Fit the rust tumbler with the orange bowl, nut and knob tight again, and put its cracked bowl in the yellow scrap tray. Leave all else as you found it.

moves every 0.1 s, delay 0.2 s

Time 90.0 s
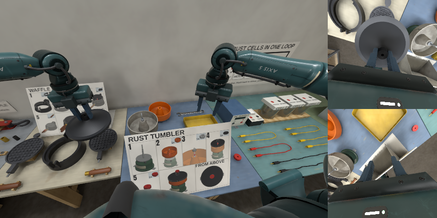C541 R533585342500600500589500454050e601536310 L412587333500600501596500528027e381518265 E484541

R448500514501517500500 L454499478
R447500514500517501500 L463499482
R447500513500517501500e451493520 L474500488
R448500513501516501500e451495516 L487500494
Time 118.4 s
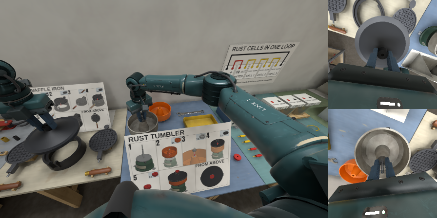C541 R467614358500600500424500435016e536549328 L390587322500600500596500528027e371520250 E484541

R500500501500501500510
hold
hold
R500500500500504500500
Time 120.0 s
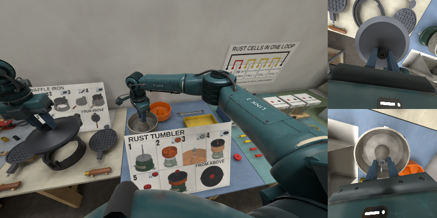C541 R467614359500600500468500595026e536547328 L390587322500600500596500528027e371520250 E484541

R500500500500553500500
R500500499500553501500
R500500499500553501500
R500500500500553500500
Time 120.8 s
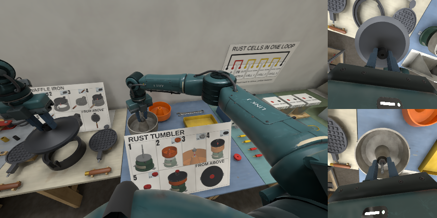C541 R467614359500600500596500529026e536548328 L390587322500600500596500528027e371520250 E484541

R500500500501553501500
R500500500500553500500
R500500500500553500500
R500500500500553500500
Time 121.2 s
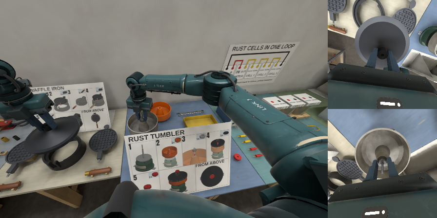C541 R467614358500600500592500460026e536548328 L390587322500600500596500528027e371520250 E484541

R500500500500553501500
R500500500500550501500
R500500500500531500500
hold
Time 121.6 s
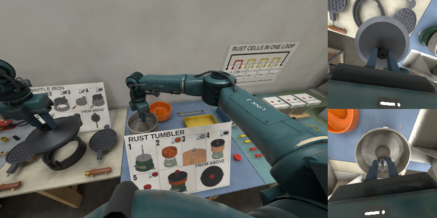C541 R467614358500600500527500404026e536548328 L390587322500600500596500528027e371520250 E484541

R500500500500501500500
hold
R501500500500500500474
hold
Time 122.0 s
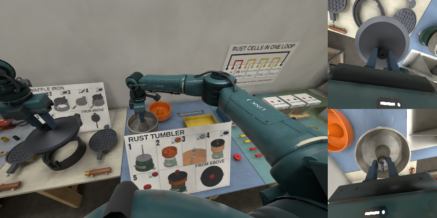C541 R467614358500600500518500402026e536548328 L390587322500600500596500528027e371520250 E484541

hold
hold
R500500501500496500500
R500500501500478500500
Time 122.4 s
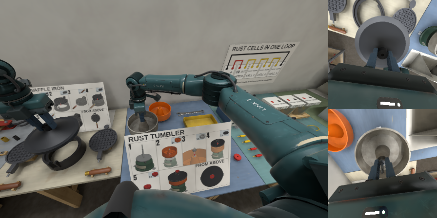C541 R467614358500600500518500402016e536548328 L390587322500600500596500528027e371520250 E484541

R500500501500459500500
R500500501500450499500
R500500501500448499500
R500500501500448500500
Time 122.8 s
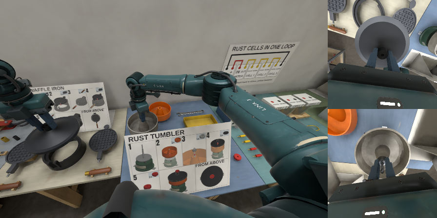C541 R467614358500600500564500424016e536548328 L390587322500600500596500528027e371520250 E484541

R500500501500448500500
R500500501500448499500
R500500501500448499500
R500500501501448500500
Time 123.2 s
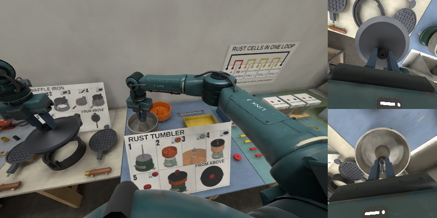C541 R467614358500600500600500502016e536548328 L390587322500600500596500528027e371520250 E484541

R500500501501448500500
R500500501500448499500
R500500501500448499500
R500500501501448500500
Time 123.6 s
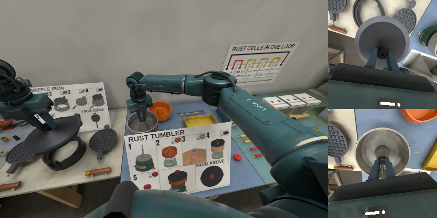C541 R467614358500600500576500565016e536548328 L390587322500600500596500528027e371520250 E484541

R500500501501448500500
R500500501500448499500
R500500501500448499500
R500500501501448500500
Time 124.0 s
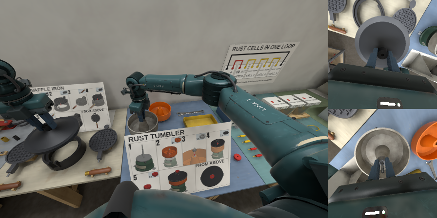C541 R467614358500600500507500600016e536548328 L390587322500600500596500528027e371520250 E484541

R500500501501448500500
R500500501500448499500
R500500501500448499500
R500500501501448500500
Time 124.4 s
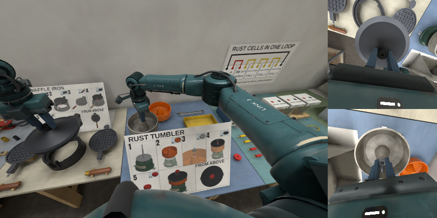C541 R467614358500600500427500569016e536548328 L390587322500600500596500528027e371520250 E484541

R500500501500448500500
R500500501500448499500
R500500501501448500500
R500500501501448500500
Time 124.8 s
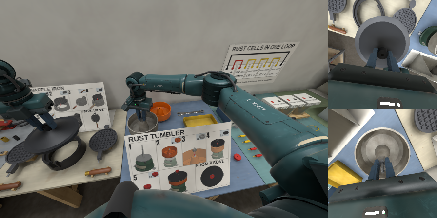C541 R467614358500600500400500496016e536548328 L390587322500600500596500528027e371520250 E484541

R500499501500452499500
R500498501500470499500
R500497501500489500500
hold
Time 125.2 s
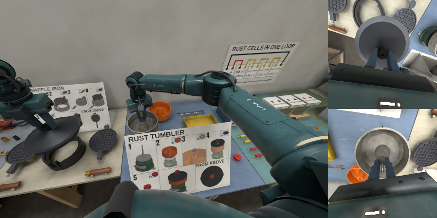C541 R467613358500600500417500445016e536548328 L390587322500600500596500528027e371520250 E484541

hold
R500499501
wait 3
R500488500
R500475500
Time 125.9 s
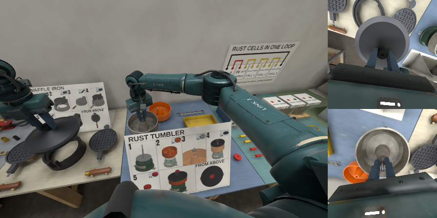C541 R467613359500600499418500443016e536548328 L390587322500600500596500528027e371520250 E484541

R500469499
R500467499
R500467500
R502468499500501500500
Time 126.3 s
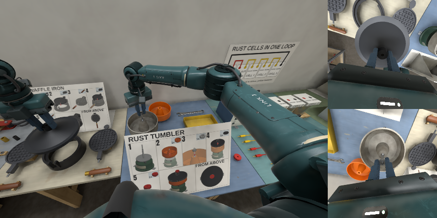C541 R467598359500600500418500443016e537541329 L390587322500600500596500528027e371520250 E484541

R509469498500506500500
R518472497500513500500e519482501
R532482495500528500500
R546492494499541500500
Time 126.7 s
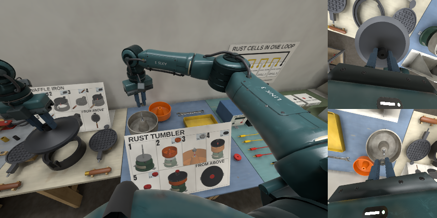C541 R471587358500600500413500451016e541534329 L390587322500600500596500528027e371520250 E484541

R553498493499546501500
R554500492500547501500
R555500492499547500500
R555500492499547500500
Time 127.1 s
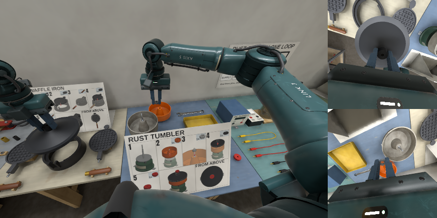C541 R496585355499600501403499524016e564533328 L390587322500600500596500528027e371520250 E484541

R555501492499547500500e549499482
R554501492499546500500e546499479
R554500493499546500500e544501476
R554500493500546500500e542502473
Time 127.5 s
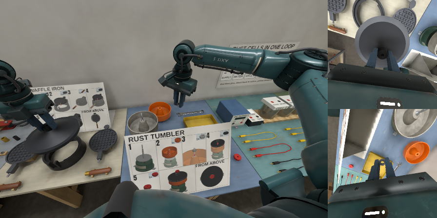C541 R517585352499600500435499576016e586533320 L390587322500600500596500528027e371520250 E484541

R554501492500547500500
R554501492499547500500
R554500492499546500500
R554500493500546500500
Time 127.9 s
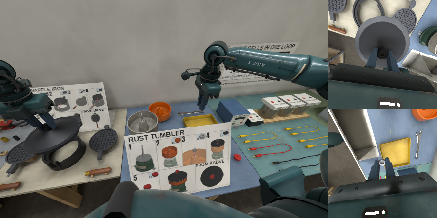C541 R544585348499600500510500599016e604535307 L390587322500600500596500528027e371520250 E484541

R554500493500546500500
R554500492499546500500
R554500492499546500500
R552502493500546500500
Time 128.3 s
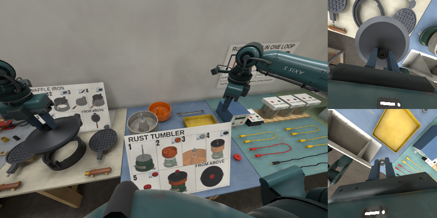C541 R565585346499600500566500575016e617539291 L390587322500600500596500528027e371520250 E484541

R547511494500542499500
R538521495499534499500
R522535497500519500500
R509547499500506500500
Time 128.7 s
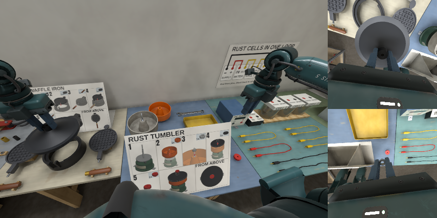C541 R586589343500600500597500522016e623542278 L390587322500600500596500528027e371520250 E484541

R503553500
R500554501
R499554500
R500555500
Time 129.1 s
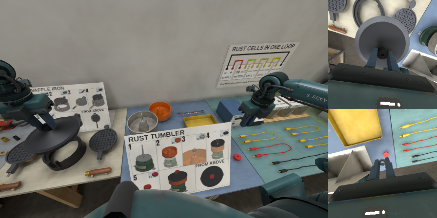C541 R588615343500600499599500517016e623543277 L390587322500600500596500528027e371520250 E484541

R500554500
R500554501e492505520
R500553501e490505523
R500550501
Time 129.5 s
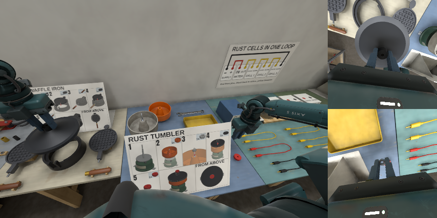C541 R588640343500600499599500517016e620546285 L390588322500600500596500528027e371520250 E484541

R500539500
R500527499
R501516500
R500508500
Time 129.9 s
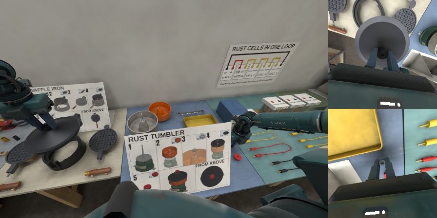C541 R588655342500600499599501517016e615549293 L390587322500600500596500528027e371520250 E484541

R500504500
hold
hold
hold
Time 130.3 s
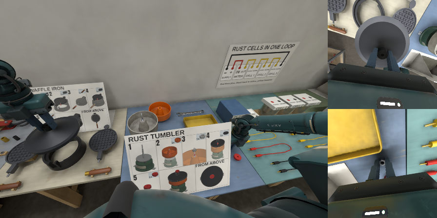C541 R588656343500600500599500517016e615550294 L390587322500600500596500528027e371520250 E484541

hold
R500501500501500500518
hold
hold
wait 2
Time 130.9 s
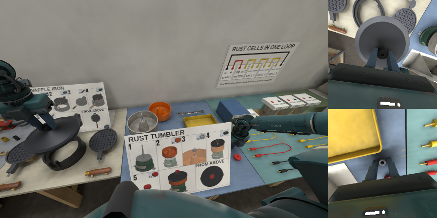C541 R588656343500600500599500517034e615550294 L390587322500600500596500528027e371520250 E484541

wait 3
R500487500500500500518
R499472500
R500458500
R500449500
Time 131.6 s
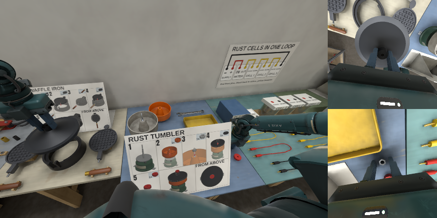C541 R588652343500600501599500517044e617548290 L390587322500600500596500528027e371520250 E484541

R500446499
R500445499499500500500
R500445500
R500445500
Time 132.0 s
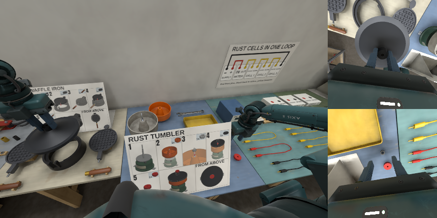C541 R588630342500600501599500517052e622544281 L390587322500600500596500528027e371520250 E484541

R500445499
R500445499
R499446500
R497450502
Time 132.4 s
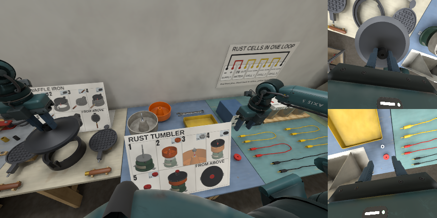C541 R588603342500600501599500517052e624543276 L390587322500600500596500528027e371520250 E484541

R487461509499498500500
R476475517499495500500
R465488525500493500500e484488536 Le500500500
R458497529500493500500
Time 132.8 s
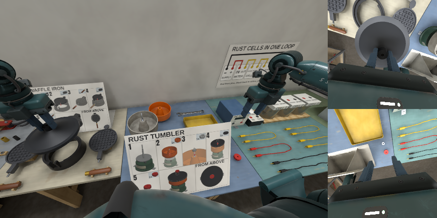C541 R584587345500600500598500519052e621541282 L390587322500600500596500528027e371520250 E484541

R456499531500492500500
R457501530500492500500
R465500524501494500500
R475500517501496500500
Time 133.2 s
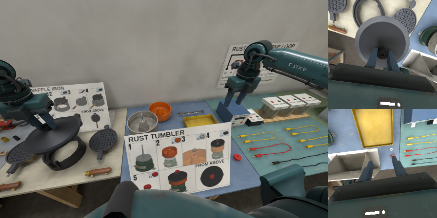C541 R564585359500600500595500532052e610536300 L390587322500600500596500528027e371520250 E484541

R487499509
R496500502500499500500
hold
hold
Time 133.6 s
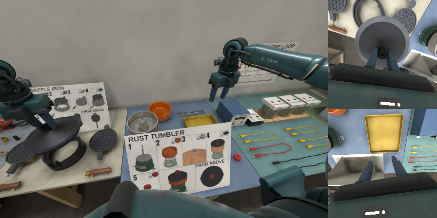C541 R557585364500600500594500535052e605535306 L390587322500600500596500528027e371520250 E484541

B500500501
B499502508
B498506521
B497511536
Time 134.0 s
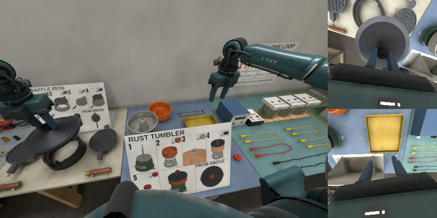C541 R557585364500600500593500536052e605535306 L390587322500600500596500528027e371520250 E484541

B495514549
B493517559
B493519566
B493520570
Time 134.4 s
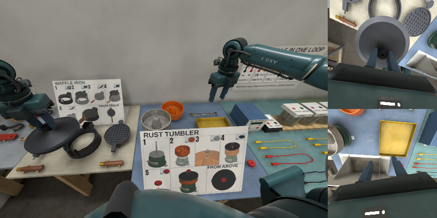C541 R557585364500600500593500536052e608535304 L390587322500600500596500528027e373520254 E484541

B492520571
B492520569
B493518562
B495515553
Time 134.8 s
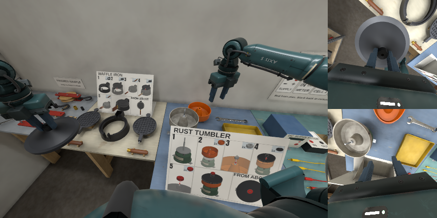C541 R557585364500600500593500536052e605535306 L390587322500600500596500528027e371520250 E484541

B496511541
B497507527
B499503512
hold
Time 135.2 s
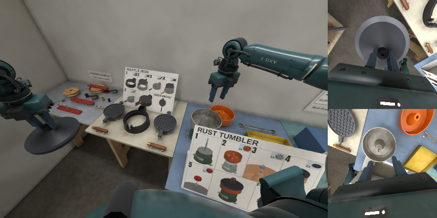C541 R557585364501600500593499536052e605535306 L390587322500600500596500528027e372520250 E484541

hold
hold
hold
R500511500
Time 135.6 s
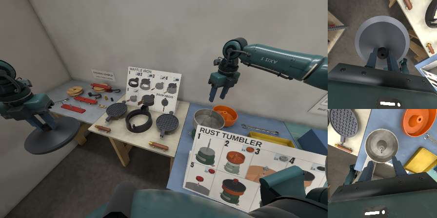C541 R557585364500600500593500536052e605535306 L390587322500600500596500528027e371520250 E484541

R500524502
R500536502
R499542502
R499543501
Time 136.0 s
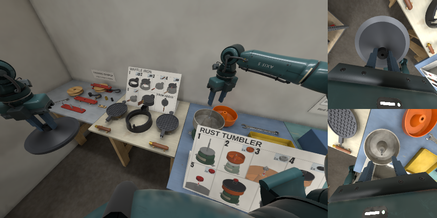C541 R557597364500600500593500536052e605538306 L390587322500600500596500528027e371520250 E484541

R500540501
R500535500
R500529500
R500521500
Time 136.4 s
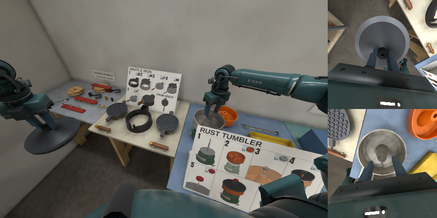C541 R556612364500600500593500536052e604543308 L390587322500600500596500528027e371520250 E484541

R501514500
R500508500
R500505500
R500502500
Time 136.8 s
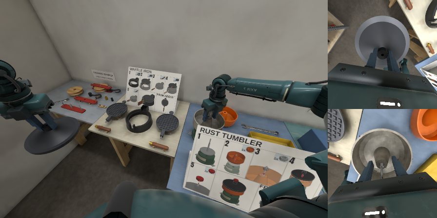C541 R556619364500600500593500536052e603545308 L390587322500600500596500528027e371520250 E484541

hold
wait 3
R499499499500500500460
R499499498500500500460
R499499499500500500460
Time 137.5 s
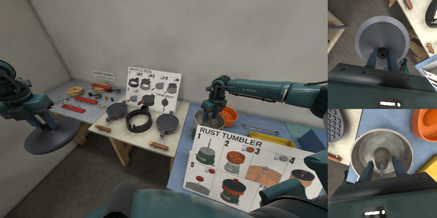C541 R556619364500600500593500536047e603545308 L390587322500600500596500528027e371520250 E484541

R500500500500500500462
R500500500
R500498500
R500488500e501492500
